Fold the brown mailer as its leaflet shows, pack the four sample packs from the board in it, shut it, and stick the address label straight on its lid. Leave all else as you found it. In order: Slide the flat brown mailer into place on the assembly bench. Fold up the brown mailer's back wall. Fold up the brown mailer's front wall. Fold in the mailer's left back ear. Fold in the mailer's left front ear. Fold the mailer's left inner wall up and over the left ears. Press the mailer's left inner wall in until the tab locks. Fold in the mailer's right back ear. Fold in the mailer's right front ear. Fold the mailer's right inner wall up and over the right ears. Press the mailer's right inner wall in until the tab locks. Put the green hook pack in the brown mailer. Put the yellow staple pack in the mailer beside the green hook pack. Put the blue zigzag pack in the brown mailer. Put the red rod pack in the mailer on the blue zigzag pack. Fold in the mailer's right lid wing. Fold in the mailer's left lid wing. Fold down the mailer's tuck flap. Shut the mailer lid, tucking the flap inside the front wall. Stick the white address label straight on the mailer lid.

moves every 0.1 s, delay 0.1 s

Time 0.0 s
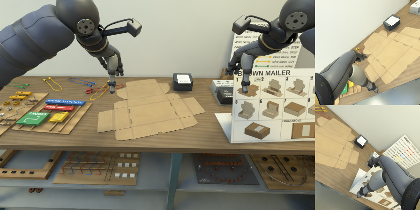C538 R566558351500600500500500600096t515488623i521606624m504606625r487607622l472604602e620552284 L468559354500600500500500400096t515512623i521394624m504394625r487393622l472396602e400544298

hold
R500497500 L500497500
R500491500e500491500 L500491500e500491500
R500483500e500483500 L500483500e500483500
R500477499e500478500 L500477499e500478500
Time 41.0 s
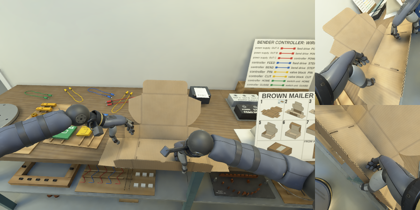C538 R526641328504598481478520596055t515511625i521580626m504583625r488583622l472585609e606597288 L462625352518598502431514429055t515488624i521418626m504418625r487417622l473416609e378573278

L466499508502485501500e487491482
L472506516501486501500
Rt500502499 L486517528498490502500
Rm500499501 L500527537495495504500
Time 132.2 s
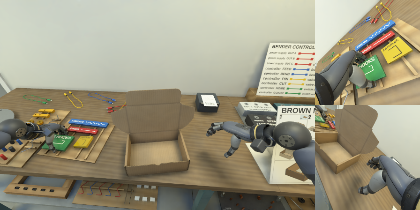C538 R560616334472596509455479587080t515499624i521594626m504594625r488594621l472594607e623607247 L387641356500600500492500400075t515498625i521408626m504407625r488406622l472410609e368578255

hold
L500500500
hold
L500498499
L500491500
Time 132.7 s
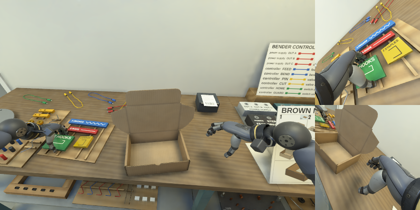C538 R560616334472596509455479587080t515499624i521594626m504594625r488594621l472594607e623607247 L387640356500600500492500400075t515498625i521408626m504407625r488406622l472410609e368578255

L500481500
L502465499
L507455497
L523462492
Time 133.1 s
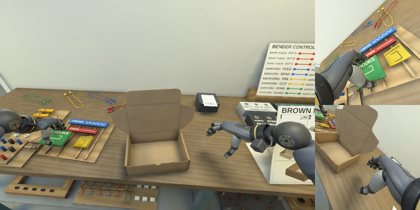C538 R560616334472596509455479587080t515499624i521594626m504594625r488594621l472594607e623607247 L388626355500600500492500400075t515498625i521408626m504407625r488406622l472410609e367574254

L539477486500500500500
L547489483
L549495482
L550499481e502502506
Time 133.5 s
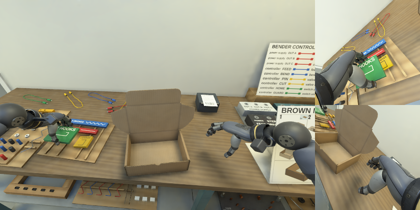C538 R560616334472596509455479587080t515499624i521594626m504594625r488594621l472594607e623607247 L410620347500600500492500400075t515498625i521408626m504407625r488406622l472410609e366573253

L551499481e504504511
L551498482
L551499482
L551500485500499500500
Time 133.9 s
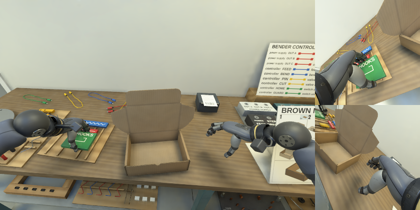C538 R560616334472596509455479587080t515499624i521594626m504594625r488594621l472594607e623607247 L430619340500600500492500400075t515498625i521408626m504407625r488406622l472410609e369576260

L552499488500498500500
L553499494499496500500
L553499500499494500500e534518546
L554500504500493500500e541516547
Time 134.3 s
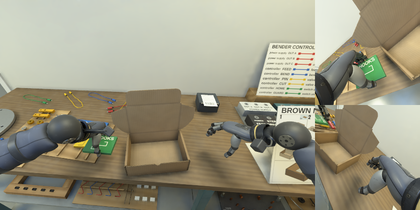C538 R560616334472596509455479587080t515499624i521594626m504594625r488594621l472594607e623607247 L457619337500600500500500400075t515498625i521408626m504407625r488406622l472410609e381585277

L554500506500493500500e547515545
L554500506500493500500e552512542
L553499506500492500500
L553499506500492500500
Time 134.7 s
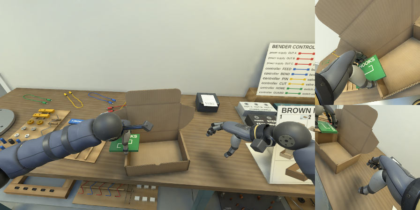C538 R560616334472596509455479587080t515499624i521594626m504594625r488594621l472594607e623607247 L478619339500600500511500401075t515498625i521408626m504407625r488406622l472410609e404591295

L549499506500493500500
L530500503500496500500
L509500500
hold
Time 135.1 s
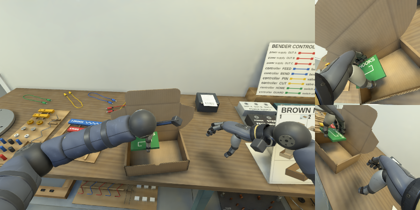C538 R560616334472596509455479587080t515499624i521594626m504594625r488594621l472594607e623607247 L491619341500600500518500402075t515498625i521408626m504407625r488406622l472410609e418592302

hold
hold
hold
L502499501
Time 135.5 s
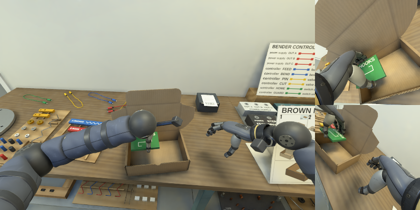C538 R560616334472596509455479587080t515499624i521594626m504594625r488594621l472594607e623607247 L491619341500600500517500402075t515498625i521408626m504407625r488406622l472410609e418592302

hold
hold
hold
L500500500
hold
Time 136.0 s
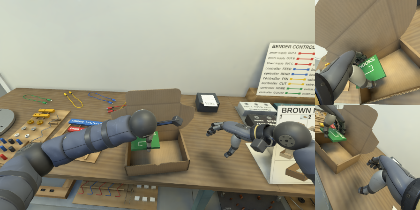C538 R560616334472596509455479587080t515499624i521594626m504594625r488594621l472594607e623607247 L491619341500600500517500402075t515498625i521408626m504407625r488406622l472410609e419592302

L499511500
L498531499e495512492
L498544499e494516489
L498547499500501500500t498483500i500509500m501506500r500503501e495518488
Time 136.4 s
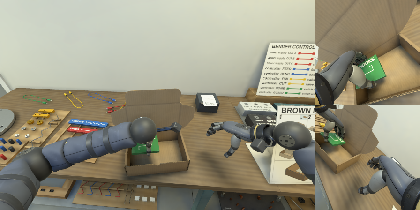C538 R560616334472596509455479587080t515499624i521594626m504594625r488594621l472594607e623607247 L491631341500600500517500402075t515498625i521408626m504407625r488406622l472410609e417597299

L498540499e496516489
L500527499e498510493
L500514500t500483500r500502500
hold
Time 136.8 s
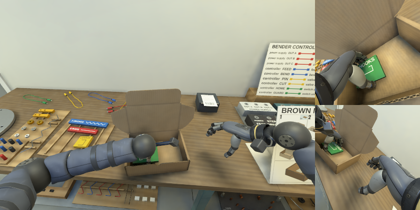C538 R560616334472596509455479587080t515499624i521594626m504594625r488594621l472594607e623607247 L491643341500600500517500401075t514498625i521409625m504407625r487405622l472410609e416602296

L500501499
hold
hold
Lt500491500i500504500m500503500r500501500
Lt500499500i500500501m500500501r500500501
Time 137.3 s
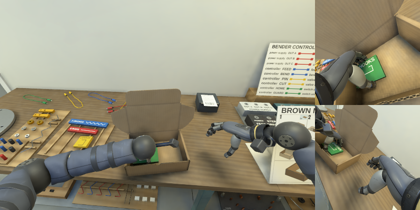C538 R560616334472596509455479587080t515499624i521594626m504594625r488594621l472594607e623607247 L491643341500600500517500401075t514498625i521409625m504407625r487405622l472410609e416602296

Lt500501500i500499500m500498500r500498500l500499499
Lt500502500i500497500m500497500r500497500l500497499
Lt500503501i500496500m500496500r500496500l500495498
Lt500503500m500496500r500498500l500497499
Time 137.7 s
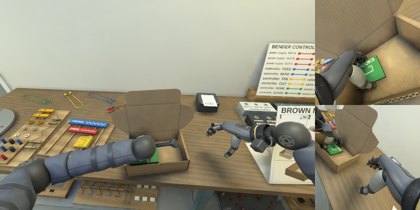C538 R560616334472596509455479587080t515499624i521594626m504594625r488594621l472594607e623607247 L491644340500600500517500401081t514502625i521405626m504406625r487402622l472407608e416602296

Lt500501500m500495500r500501500l500499500
Lm500495500r500501500
Lm500495500
hold
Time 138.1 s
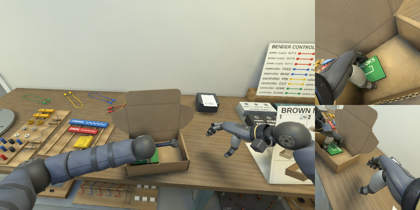C538 R560616334472596509455479587080t515499624i521594626m504594625r488594621l472594607e623607247 L491644340500600500517500401085t514502625i521403626m504401625r487402622l472406607e416602296

hold
hold
L500489500500500500500
L500467500m500499501
L496452500t500501500i500499500m500502501l500496498
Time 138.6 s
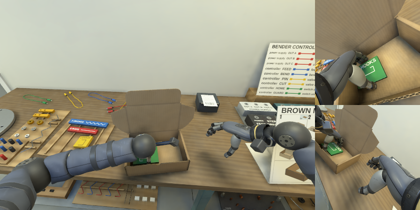C538 R560616334472596509455479587080t515499624i521594626m504594625r488594621l472594607e623607246 L491634340500600500517500401086t514503625i521403626m504399625r487402622l472406607e416600297

L489450499500501499500t501501500m500503500
L476460497500503497500t501501500r500500499e475481498
L460476495499505495500e455485483
L450490495499507494500t500501500e443490468
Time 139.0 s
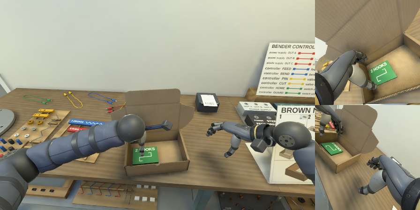C538 R559616334472596509455479587080t515499624i521594626m504594625r488594621l472594607e622607247 L480620339504600500512500401086t515504625i521402626m504402625r487402621l472402605e404592295

L446497494500508493500
L446500494500508493500
L447500494499508494500
L448500497499508494500
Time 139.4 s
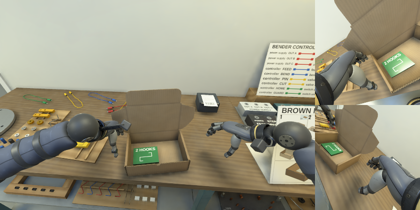C538 R560616334472596509455479587080t515499624i521594626m504594625r488594621l472594607e623607247 L457619337514599498500498400087t515504625i521402626m504402625r487402621l472402605e380587275

L447501502500507495500
L448503509500505496500
L451504517500503497500
L454505525
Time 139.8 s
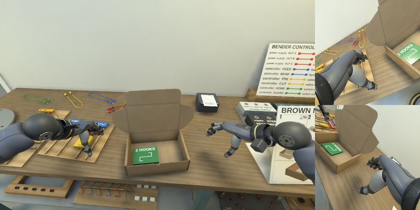C538 R560616334472596509455479587080t515499624i521594626m504594625r488594621l472594607e623607247 L434620341520598497491498400087t515504625i521402626m504402625r487402621l472402605e369578258

L457507528
L461513527500500500500e500499501
L468522523
L478522514
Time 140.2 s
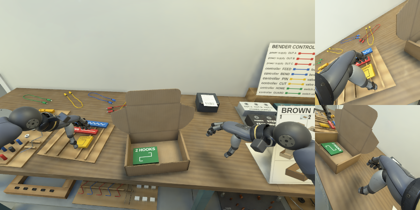C538 R560616334472596509455479587080t515499624i521594626m504594625r488594621l472594607e623607247 L416628353521598496491498400087t515504625i521402626m504402625r487402621l472402605e369578258

L491512505
L499502501
hold
hold
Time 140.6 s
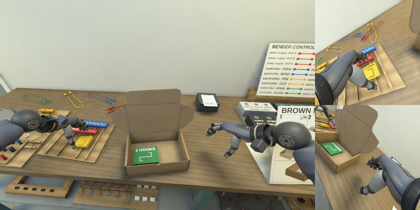C538 R560616334472596509455479587080t515499624i521594626m504594625r488594621l472594607e623607247 L415629354520598497491498400087t515504625i521402626m504402625r487402621l472402605e369579258

hold
hold
L500500499
L500500499
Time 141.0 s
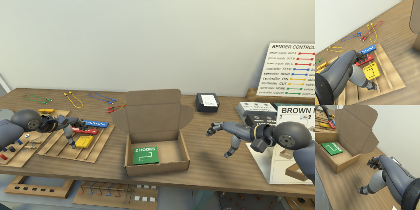C538 R560616334472596509455479587080t515499624i521594626m504594625r488594621l472594607e623607247 L415629354520598497491498400087t515504625i521402626m504402625r487402621l472402605e369579258

hold
hold
L500506502t500496500i500504500m500505500r500506500l500505502
L500512503500500501500
L501514503t500496500m500505500
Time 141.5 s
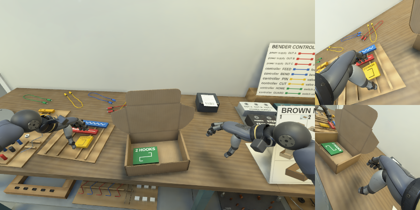C538 R560616334472596509455479587080t515499624i521594626m504594625r488594621l472594607e623607247 L415631354520598496491498400082t515502625i521405626m504405625r487405621l472405607e370580259

L501515503500499501500t500497500i500503500
L500518502t500497500i500501500
L500519501i500501500
L500512500t500497500i500501500m500502500
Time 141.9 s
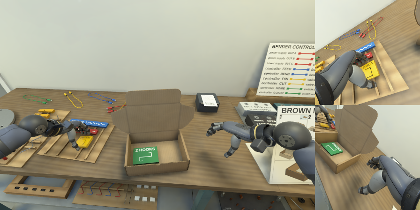C538 R560616334472596509455479587080t515499624i521594626m504594625r488594621l472594607e623607247 L415638355519598496492498400075t515498625i521408626m504408625r487408621l472407607e371583260

Lt500490500i500505500m500504500
Lt501483500i500509500m500505500
Lt500503499i500499499m499499500l501502501
Lt500509499
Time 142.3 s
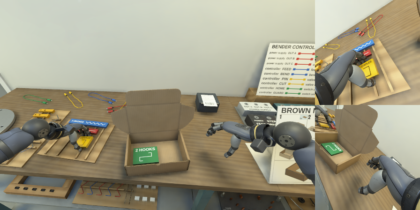C538 R560616334472596509455479587080t515499624i521594626m504594625r488594621l472594607e623607247 L415640355519598497492498400060t515488625i521414626m504412625r487408621l472407607e371584260

Lt499513499i500495500m500497500
Lt500506500l500499500
L500500500t500493500i500507500m500505500r500506500l500507501
L500500501t500486500i500512500m500512500r500513500l500514501
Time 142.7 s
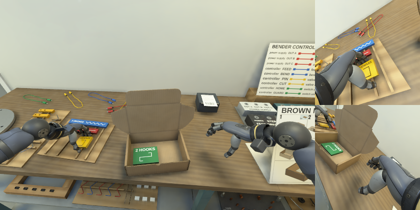C538 R560616334472596509455479587080t515499624i521594626m504594625r488594621l472594607e623607247 L415640355519598497492498400075t515500624i521409626m504409625r487408621l473408608e371584260

L500500502t500487500i500512500m500512500r500513500
Lt500494500i500507500m500507500r500507500l500502500
L500500501t500495500i499500500m500498500r501500500
L500500501t500487500i499502500m500499500r500501500
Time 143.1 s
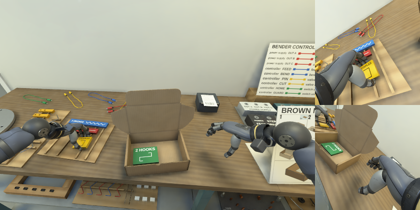C538 R560616334472596509455479587080t515499624i521594626m504594625r488594621l472594607e623607247 L415640356519598497492498400057t516491624i521419625m504418625r487418621l473419610e371584260

L500500502t500481498i500505499m500501499
Lt500483498i500507499m500504499r500502500
Lt500482498i500511499m500507499l500503500
hold
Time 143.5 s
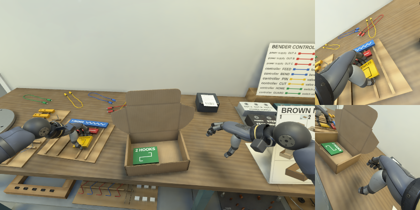C538 R560616334472596509455479587080t515499624i521594626m504594625r488594621l472594607e623607247 L415640357519598497492498400055t516488625i521418625m504417625r487417622l473420610e372584261

L501498499t499483497
L501491499
L500480500
L501464499
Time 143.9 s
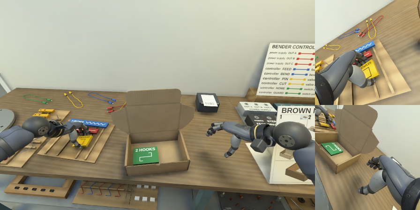C538 R560616334472596509455479587080t515499624i521594626m504594625r488594621l472594607e623607247 L415636356519598497492498400055t515488624i521418625m504418625r487417622l473421610e371583260

L506454495
L520463484
L533477474
L539489469
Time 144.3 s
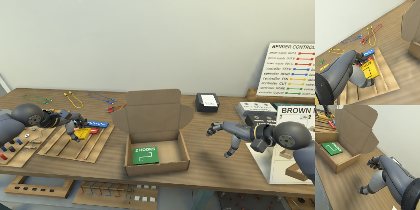C538 R560616334472596509455479587080t515499624i521594626m504594625r488594621l472594607e623607247 L425620348519598497492499400055t515488624i521419625m504418625r487417622l473421610e369578259

L543496469e499499499
L546498473500500501500e504503509
L548498479500499502500
L551499489499497502500
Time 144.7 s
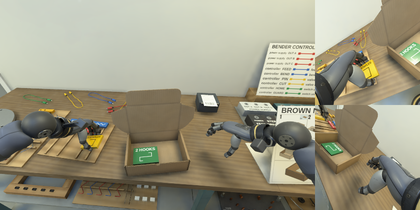C538 R560616334472596509455479587080t515499624i521594626m504594625r488594621l472594607e623607247 L446619337517599498494499400055t515488624i521419625m504418625r487417622l473421610e371580263

L554499498499495503500
L555500503500495504500
L554499505500495504500
L554499506500495504500e550511547
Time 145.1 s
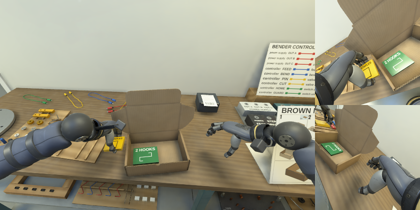C538 R560616334472596509455479587080t515499624i521594626m504594625r488594621l472594607e623607247 L470619338512599498502498400055t515488624i521419625m504418625r487417622l473421610e388590283

L554499505500495504500e553507543
L554499505500495504500t499482498i500509499m501506499e556506537
L554500506500495504500e558502532
L554500506501495504500e559499527
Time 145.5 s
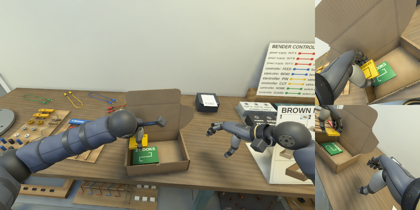C538 R560616334472596509455479587080t515499624i521594626m504594625r488594621l472594607e623607247 L494619341505600499510498401055t515488624i521419625m504418625r487417622l473421610e413592300

L554499505501495504500e559494523
L554499505500495504500e557481521
L548499504500495503500e549471518
L527499502e528481509
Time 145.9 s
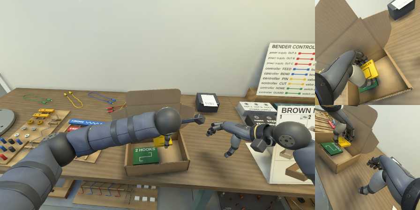C538 R560616334472596509455479587080t515499624i521594626m504594625r488594621l472594607e623607247 L514619343500600499517499401055t514488624i521419625m504418625r487417622l473421610e438584309

L507499501e508495502
L498499500501500500500e500500500
Le499500500
hold
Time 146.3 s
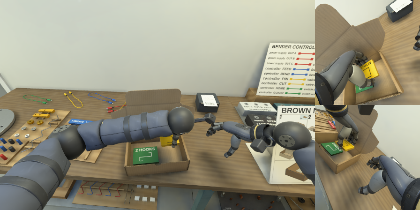C538 R560616334472596509455479587080t515499624i521594626m504594625r488594621l472594607e623607247 L516618343500600500518500402055t514488624i521419625m504418625r487417622l473421610e441583310

L501505500
L501523500500501500500
L499541499499502499500
L499548499500503499500e495521492
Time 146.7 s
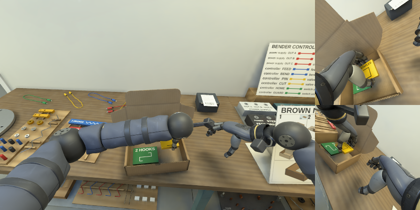C538 R560616334472596509455479587080t515499624i521594626m504594625r488594621l472594607e623607247 L516631343500600499516499401055t514488624i521419625m504418625r487417622l473421610e440588308

L499545499e497518493
L500532499500501500500
L501519499
L500508500
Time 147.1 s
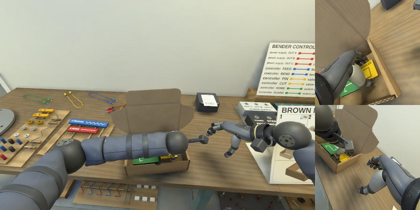C538 R560616334472596509455479587080t515499624i521594626m504594625r488594621l472594607e623607247 L516643343500600500514500401055t514488624i521419625m504418625r487417622l473421610e439594305

Lt501482498m500506499
hold
hold
Lt501487499i500506500m500504500
Lt500496500i500502500m500501500r500501500
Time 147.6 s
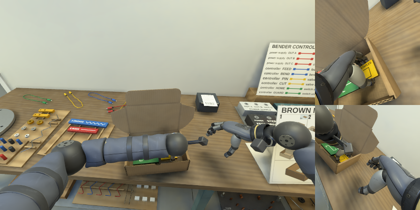C538 R560616334472596509455479587080t515499624i521594626m504594625r488594621l472594607e623607247 L516643343500600500514500401055t515489624i521419625m504418625r487417622l473421610e439594305

Lt500501500i500499500m500499500r500499500l500499500
Lt499502500i500498500m500498500r500497500l500497500
Lt499503500i500496500m500496500r500496500l500496500
L500500500t500504500i500495500m500495500r500495500l500494500
